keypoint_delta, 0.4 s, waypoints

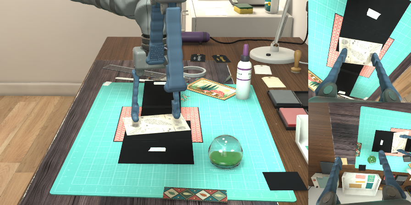R 16 236 707, 0 100 0, -21 0 98, 124. L 0 440 995, 0 100 0, -99 0 -17, 84. Camera 475, 0 38 92, 100 1 0

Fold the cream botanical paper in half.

L499508500501501501502500499
